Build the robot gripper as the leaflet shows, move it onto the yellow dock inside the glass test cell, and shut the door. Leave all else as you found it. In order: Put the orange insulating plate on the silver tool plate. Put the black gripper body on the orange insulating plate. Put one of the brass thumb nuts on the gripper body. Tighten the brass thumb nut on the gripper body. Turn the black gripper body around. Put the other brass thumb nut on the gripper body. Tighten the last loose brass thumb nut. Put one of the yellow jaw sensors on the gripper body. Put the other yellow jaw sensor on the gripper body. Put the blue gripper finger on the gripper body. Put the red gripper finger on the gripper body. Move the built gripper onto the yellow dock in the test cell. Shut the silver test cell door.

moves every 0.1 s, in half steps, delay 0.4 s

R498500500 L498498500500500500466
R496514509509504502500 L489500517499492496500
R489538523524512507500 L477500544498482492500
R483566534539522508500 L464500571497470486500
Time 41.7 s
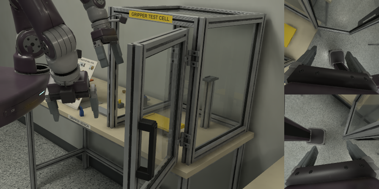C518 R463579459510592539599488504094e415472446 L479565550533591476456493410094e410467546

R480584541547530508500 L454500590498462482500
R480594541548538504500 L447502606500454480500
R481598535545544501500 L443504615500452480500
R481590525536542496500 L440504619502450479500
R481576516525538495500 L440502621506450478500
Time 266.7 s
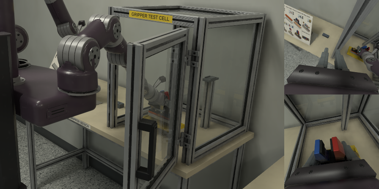C518 R540636641559557557571498429064e484557560 L447576631532562572591500459023e398482567

hold
hold
hold
hold
hold
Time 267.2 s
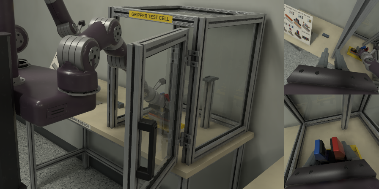C518 R540638641559557557571499429064e484559560 L447576631532562572591500459023e398482567

R497492495
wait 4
R499498496500500500512
hold
hold
hold
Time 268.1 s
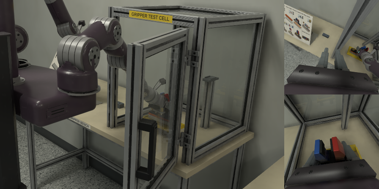C518 R540638640559557558571499429064e484559560 L447576631532562572591500459023e398482567

R494498493
R487492488
R477482476
R468472464
R457466454
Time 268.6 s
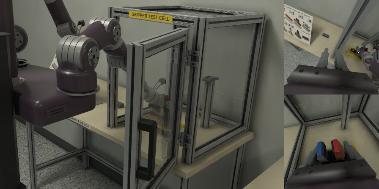C518 R540638640559557558571499429076e484558559 L447576631532562572591500459023e398482567

R450464447
R450466447
R455470452
R468480466
R484490481
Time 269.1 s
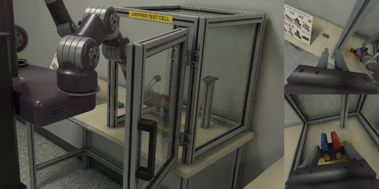C518 R531631631559557558571499430076e479547553 L447576631532562572591500459023e398482567

hold
hold
hold
hold
B499500500
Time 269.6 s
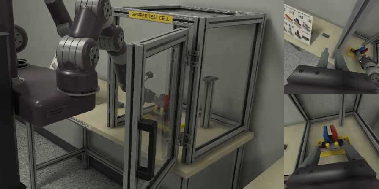C518 R524626624559557558571499429076e475540549 L447576631532562572591500459023e398482567

B493502500
R500498498 B481506500
B467510500
B454513500
B445515500
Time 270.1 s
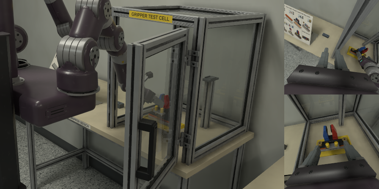C518 R524627624558557557571499429076e474540548 L447576631532562572591500459023e397482567

B440517500
B440517500
B443517500
B450515500
B460512500
